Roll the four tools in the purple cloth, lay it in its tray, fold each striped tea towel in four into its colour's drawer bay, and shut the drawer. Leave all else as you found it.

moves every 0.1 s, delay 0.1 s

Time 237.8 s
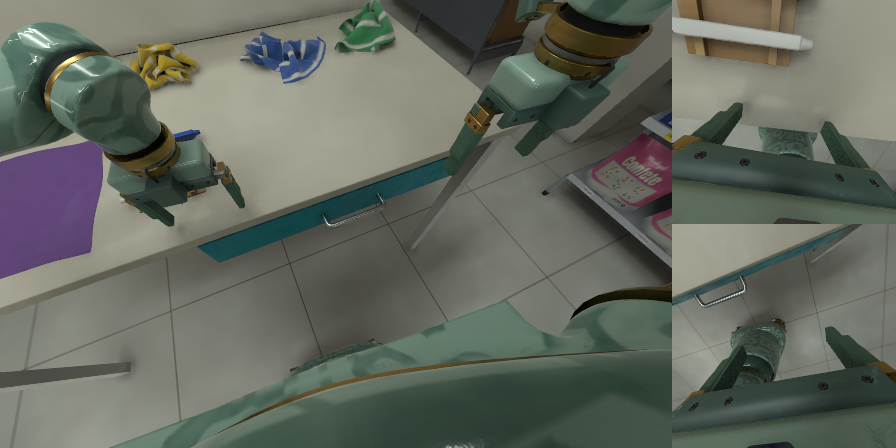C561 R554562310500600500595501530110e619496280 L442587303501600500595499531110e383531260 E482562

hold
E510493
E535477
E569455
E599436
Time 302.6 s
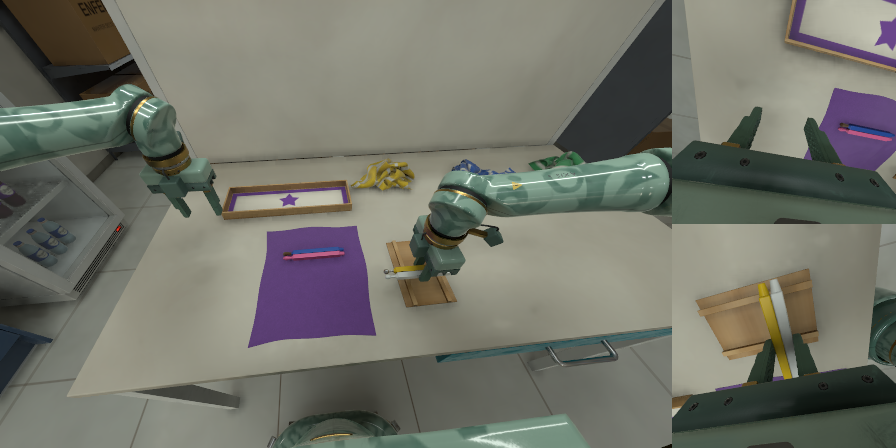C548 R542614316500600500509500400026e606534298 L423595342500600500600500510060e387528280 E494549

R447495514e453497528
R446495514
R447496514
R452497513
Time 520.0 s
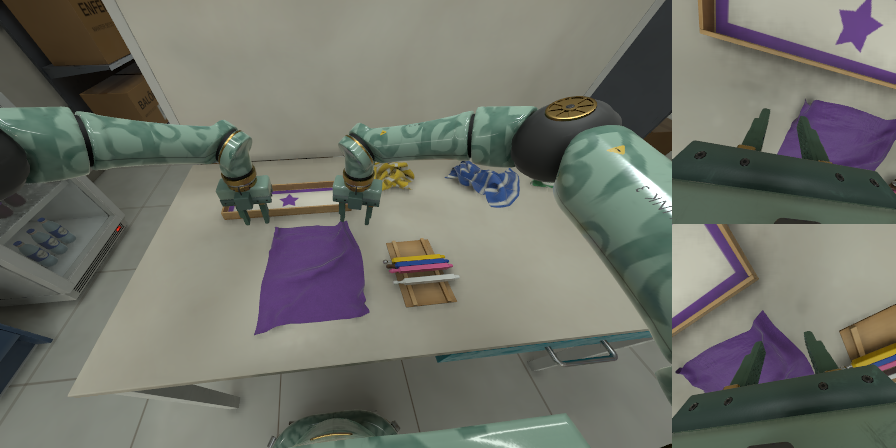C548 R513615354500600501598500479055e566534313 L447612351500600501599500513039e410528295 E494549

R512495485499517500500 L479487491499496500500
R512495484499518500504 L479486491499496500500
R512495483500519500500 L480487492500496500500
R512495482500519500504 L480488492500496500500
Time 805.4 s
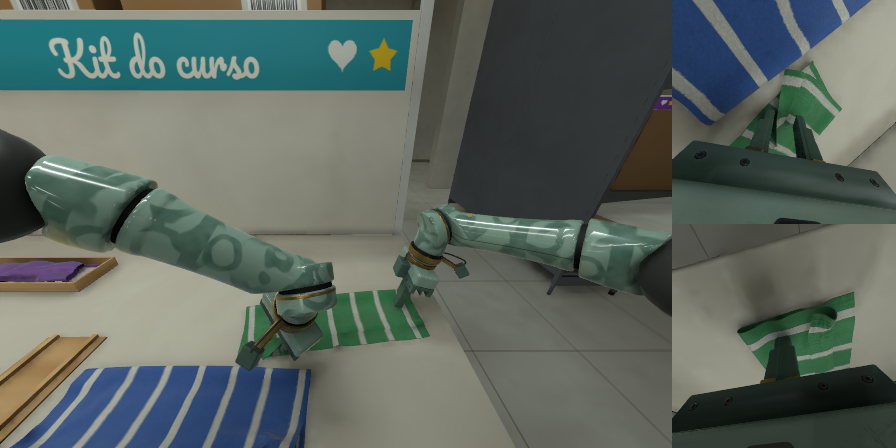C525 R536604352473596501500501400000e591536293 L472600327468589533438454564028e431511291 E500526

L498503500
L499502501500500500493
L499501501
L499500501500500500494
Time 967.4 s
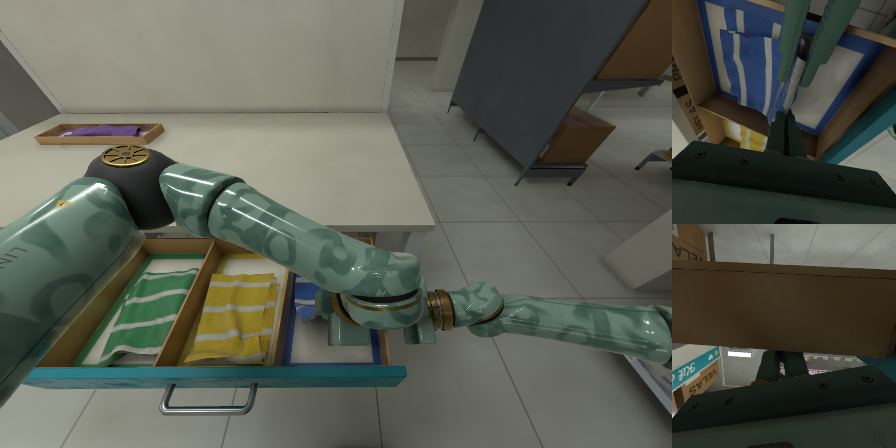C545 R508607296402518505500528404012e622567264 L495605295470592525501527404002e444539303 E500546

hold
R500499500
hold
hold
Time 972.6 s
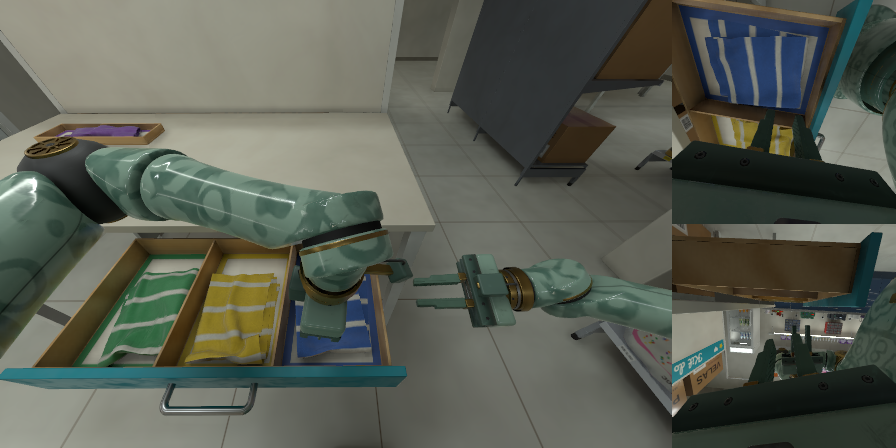C545 R533592298402518505500527404024e633551248 L492590289486599508489507401026e431537302 E500546

L483484507500508499500
L477485508500509499500
L471485509500509499504
L465485510500510499500
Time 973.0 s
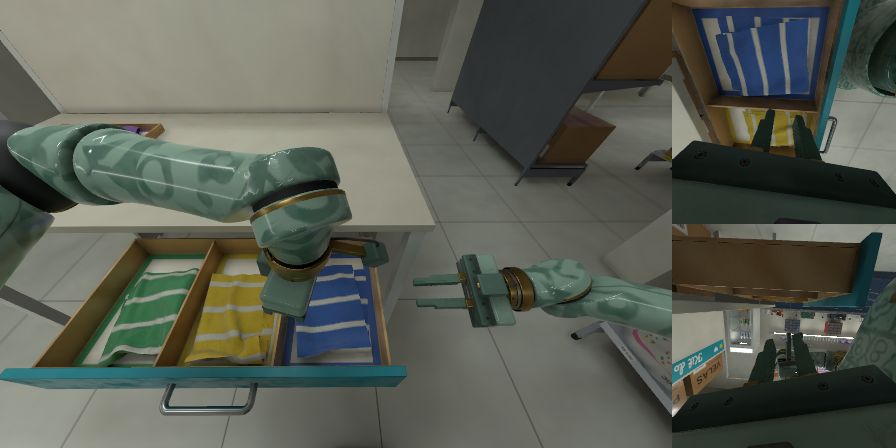C545 R533592298402518505500527404024e633551248 L482583293489599510476507403030e416530299 E500546

L461486511500510499500
L458487512500511500500
L456487511500512500503
L453487511500512500500
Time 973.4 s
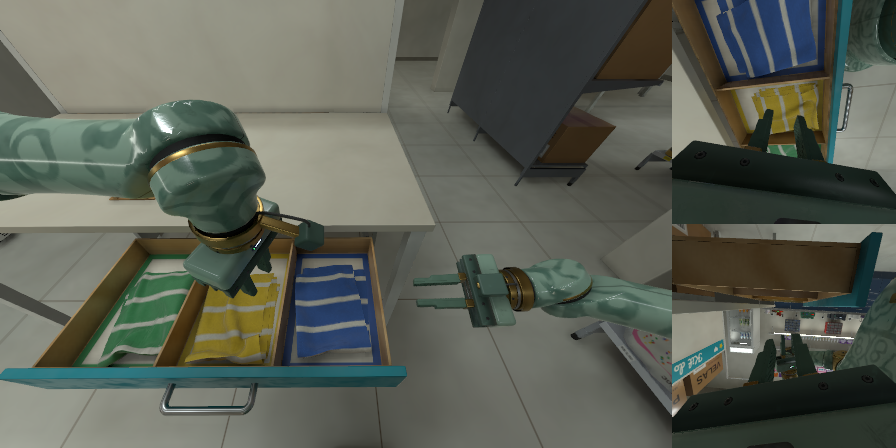C545 R533592298402518505500527404024e633551248 L467578297492599511462508408033e401527292 E500546

L451487511501512500500
L450487513501512501500
L449487514501512501503
L448488513501512501500
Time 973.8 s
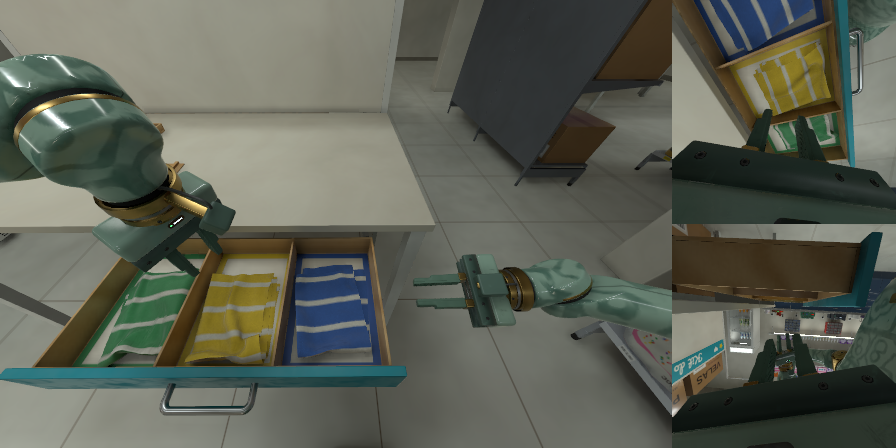C545 R533592298402518505500527404024e633551248 L443572303495599514444509418036e378525272 E500546

L448489512501512501500
L448491512501511501500
L449492512501511501500
L453492511501510501500
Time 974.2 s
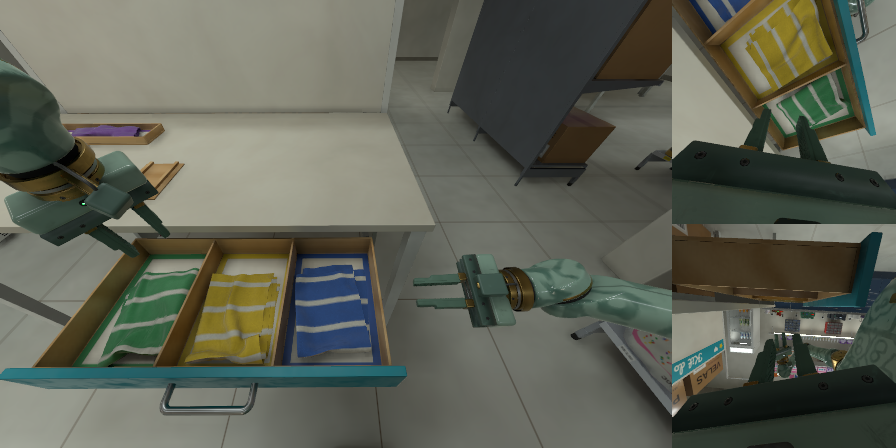C545 R533592298402518505500527404024e633551248 L422568308498599516431510429036e367528255 E500546

L457492509501509501503
L461492508501508501500
L465493507500507501500
L470495506500506501500
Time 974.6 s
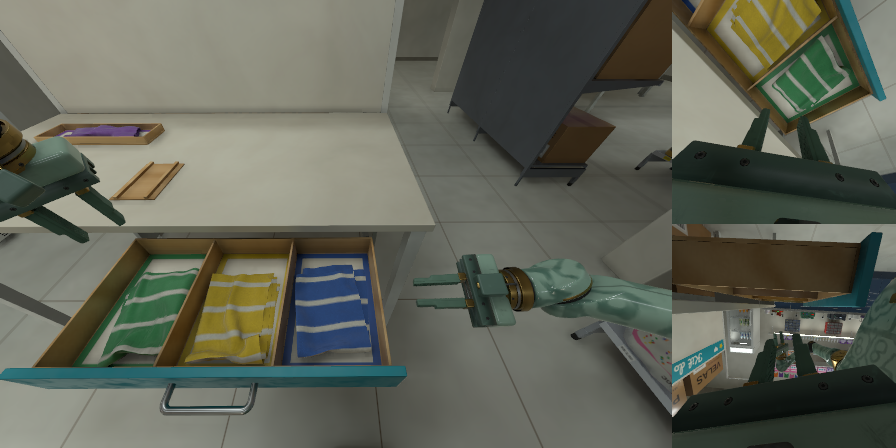C545 R533592298402518505500527404024e633551248 L406565311500599517423510437039e364530247 E500546

L476497505501505501500
L484498503501503501500
L490498502500502501500
L495499501
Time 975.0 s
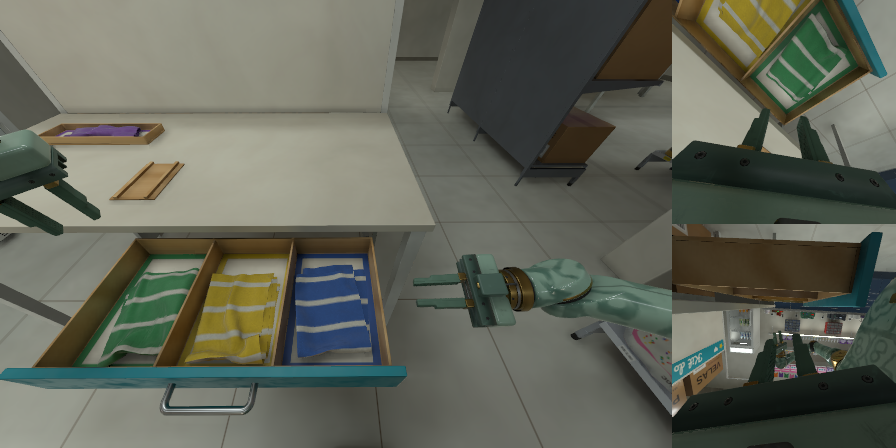C545 R533592298402518505500527404024e633551248 L397564313500599517419510443039e363531243 E500546

hold
hold
hold
R489496499497501494497
R478492498495503488495
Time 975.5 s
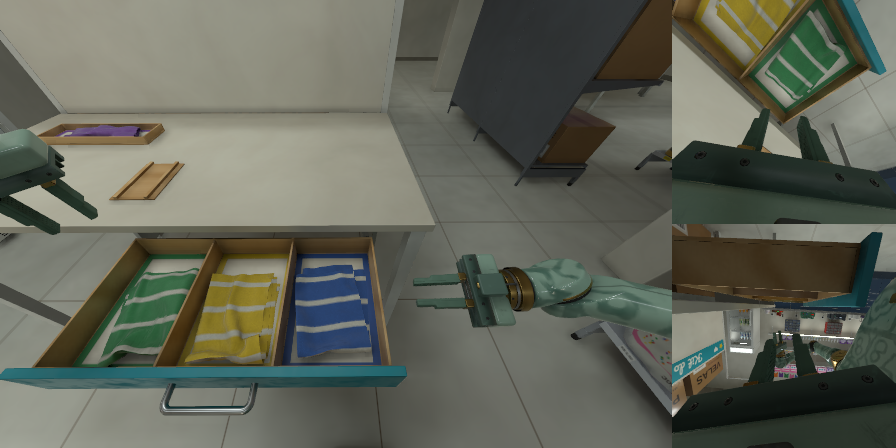C545 R533592298402519506500527404024e633551248 L397564314500599517418510443039e363531243 E500546

R473491499494505486500e495481519
R474492499494506486497
R475492499493505486500
R475492498493505486500
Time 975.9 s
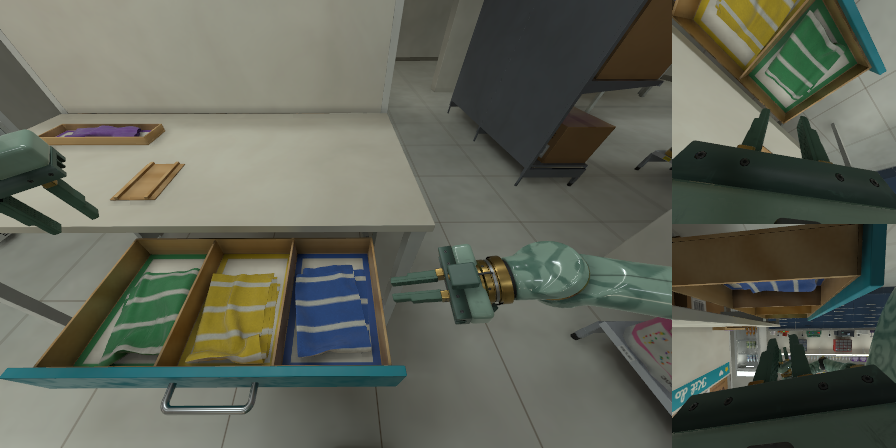C545 R522589298408539509498519402016e631544256 L397564314500599517418510443039e363531244 E500546

R475493498493505486500
R478495497494505486496
R483498498495505487500
R487498499495505490500
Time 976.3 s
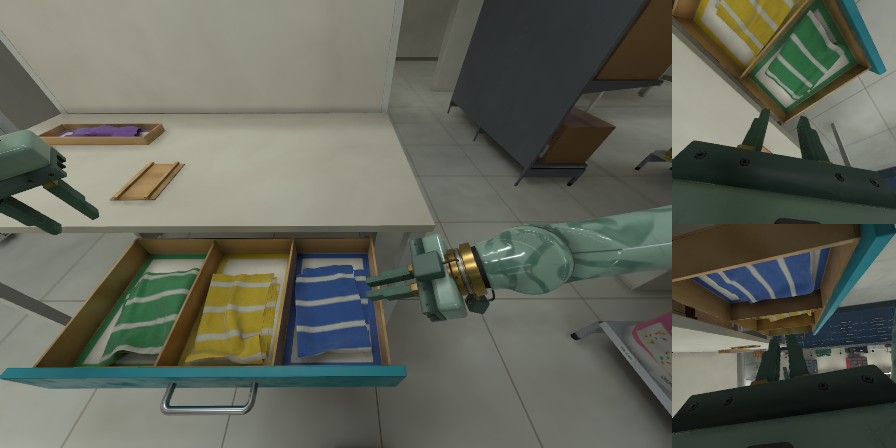C545 R512587297419557510495510401012e618519273 L397564314500599517419509443039e363531244 E500546

R487498498495504491500e458458512
R484499498495504489500e451460510
R480499497495504487497e441458507
R479499495494504487506e439462502
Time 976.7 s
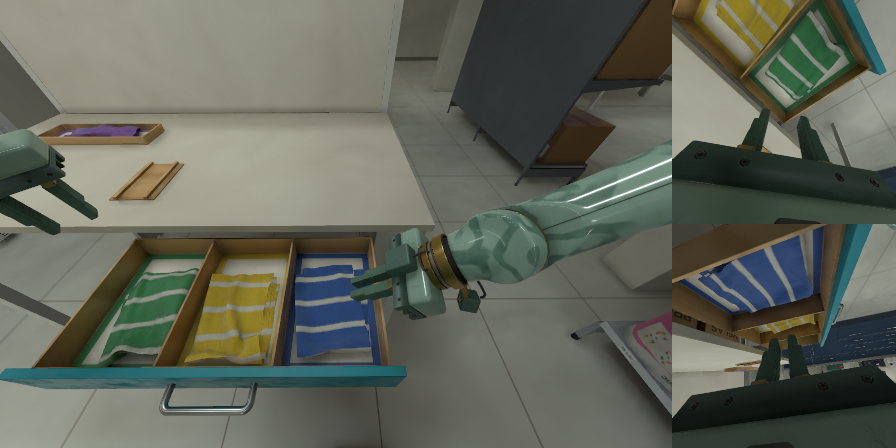C545 R505586296429570510489504401008e597498280 L397564314499599517419509443039e363531243 E500546

R479501491494503487500e442469498
R479503487494502488500
R478505484495502488500
R479506481495502488500
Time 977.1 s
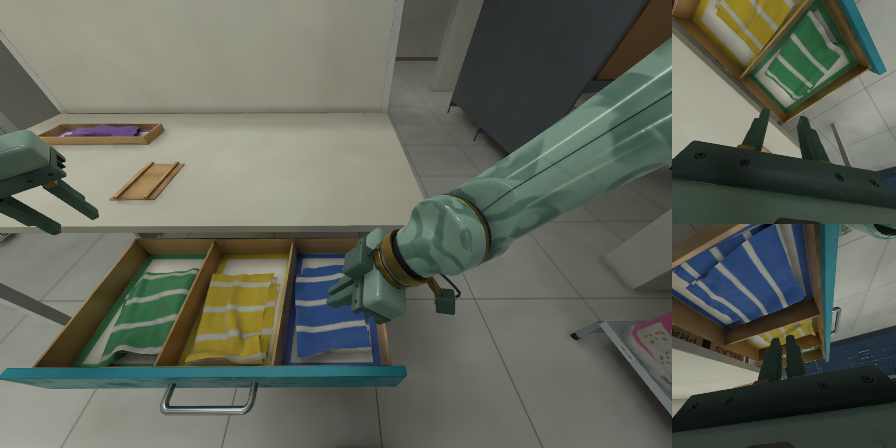C545 R495588291446584506485497401008e566482278 L397564314500599517419509443039e363531243 E500546

R480507478494502489492
R481508477494502489500
R482510476494502488500
R483510476494502488500
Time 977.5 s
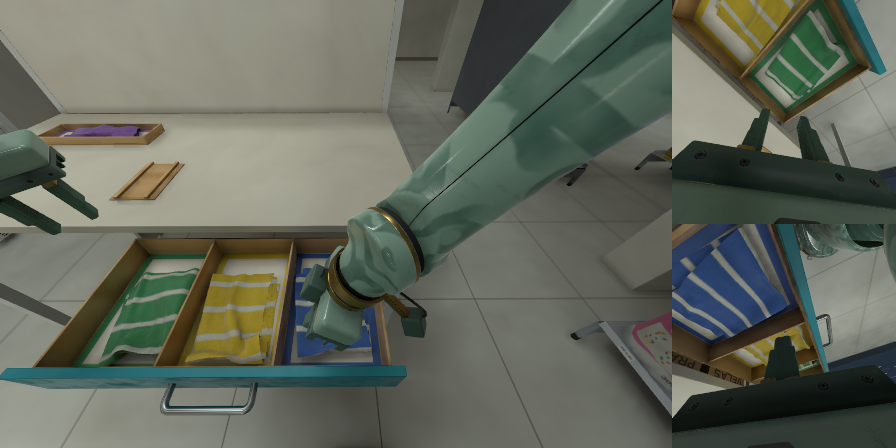C545 R488591283459591501481492402000e549479274 L397564314500599517418509443039e363531244 E500546

R485509477495502489500
R487509479495502489500e465504485
R488510480494502489500e470507489
R490510482496500492500e477508494
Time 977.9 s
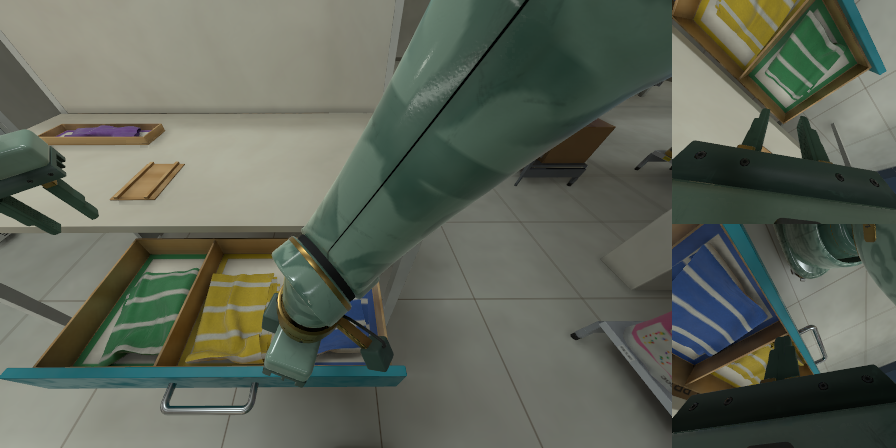C545 R481596273477597493476487404000e528480265 L397564314500599517419510443039e363531244 E500546

R491510484e485508499
R492511485500498499500e491510506
R493512486499497499500e496513513
R494513489499497499500e499516519
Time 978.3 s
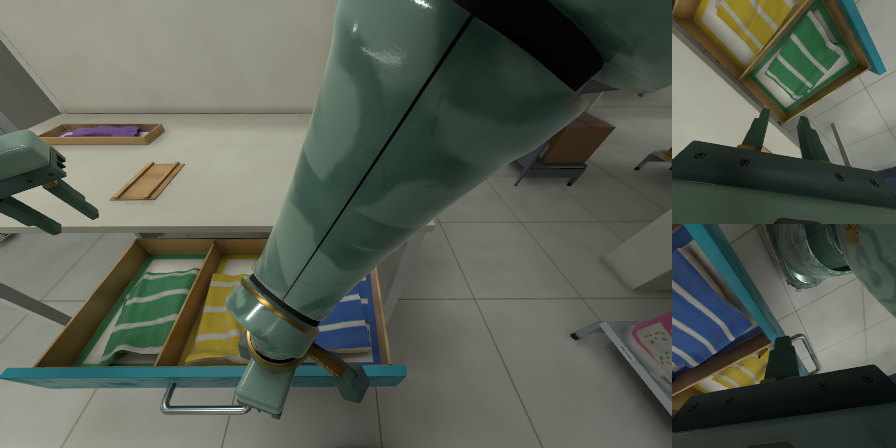C545 R478600267481598491477487403000e523482265 L397564314500599517419510443039e363531244 E500546

R496514492500498499500e500517521
R498514495500498499500e500517519
R499514497500498500500e500517517
R500514499e501515515
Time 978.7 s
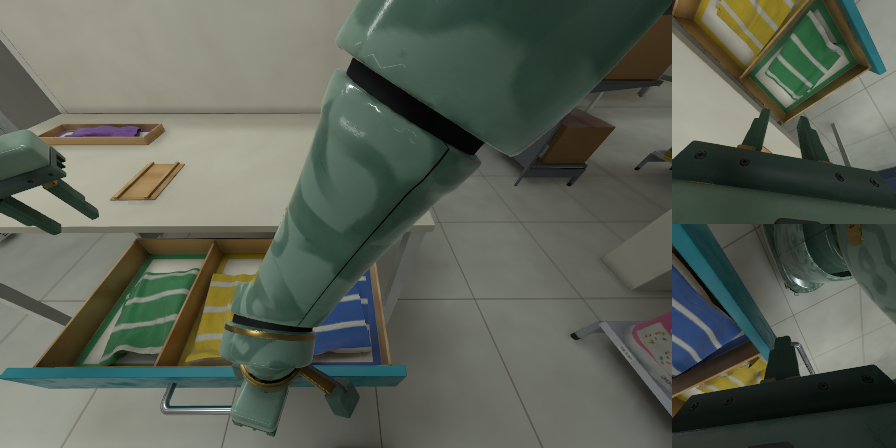C545 R476606264484598490480486403000e523489273 L397564314500599517419510443039e363531244 E500546

R501514500501499501500e501516514
R501515500501498501500e500518514
R501515500e500517513
R500510499e499512508
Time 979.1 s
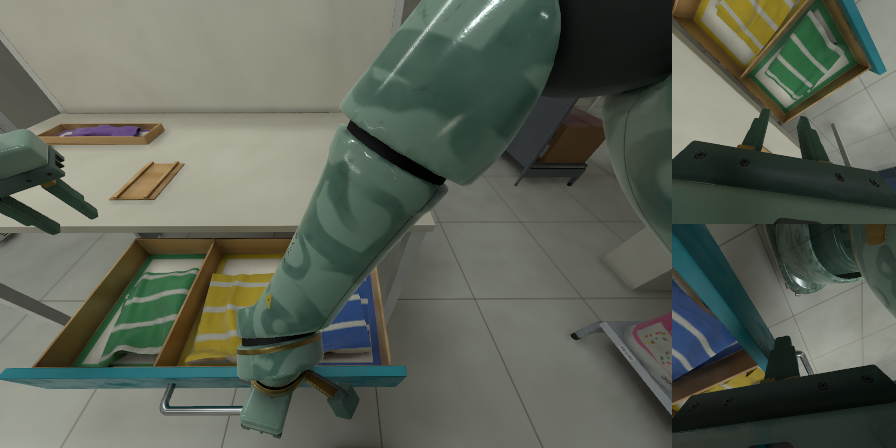C545 R476614264483598490483487402000e523498281 L397564314500599517419510443039e363531243 E500546

R500504499
hold
hold
R500499501501500500500
R500499503502500501500e500499499
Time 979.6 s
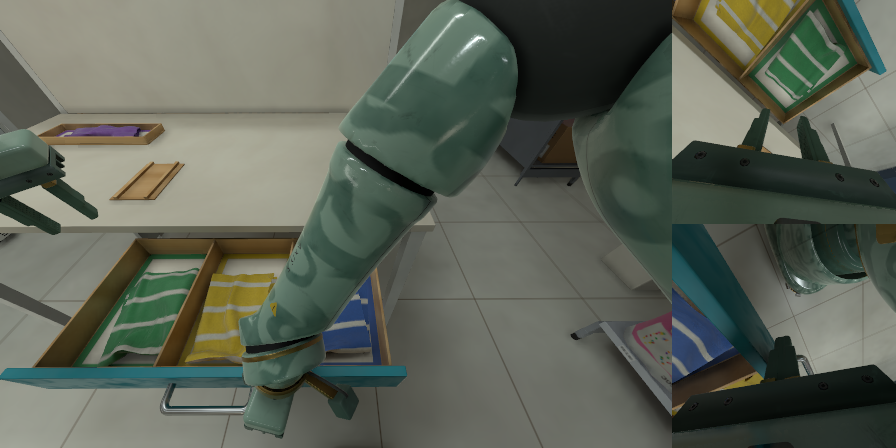C545 R476615264483598490483487402000e523500282 L397564314500599517419510443039e363531244 E500546

R500499505503500501500e501499500
R500499507
R500498509502501501500
R500498510503501502500e503497500
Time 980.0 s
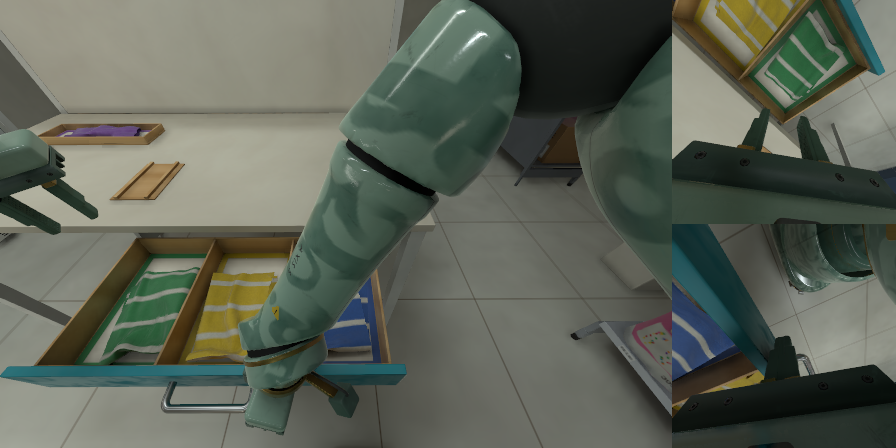C545 R476615266482598493483490402000e524499282 L397564314500599517419510443039e363531244 E500546

R500498510503501502500e504500502
R501498511503501501500e505500503
R501498513504501502500e502497499
R501497514506501503500e499494495
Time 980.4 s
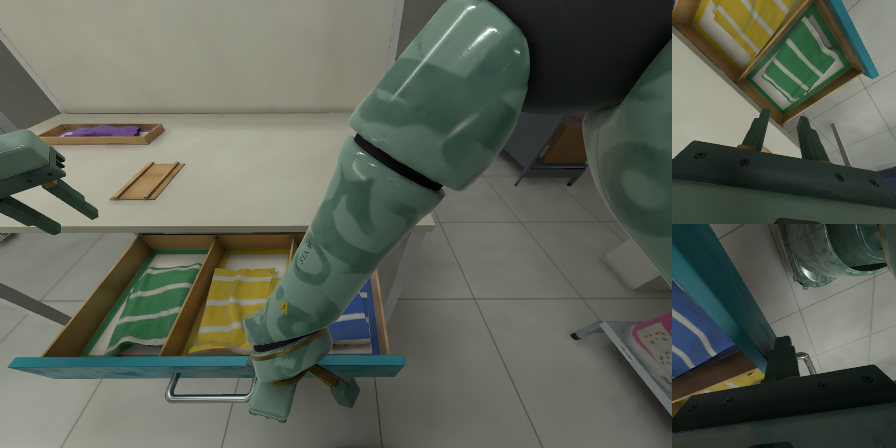C545 R476614270479598497482494402000e525499282 L397564314500599517419510443039e363531244 E500546

R501497516507501503500e502496498
R500498519507501503500e507501505
R500499522506501503500e512504510
R500498523506501503500e515507513
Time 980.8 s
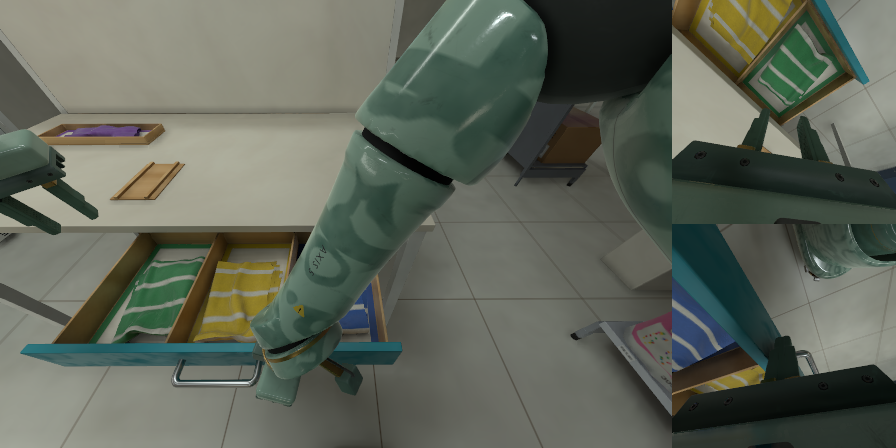C545 R476614277475597507482502402000e527499283 L397564314500599517419510443039e363531244 E500546

R501498523507501503500e518509515
R501498524507501503500e518511515
R501498524507501503500e518510514
R501498524507501503500e517512513
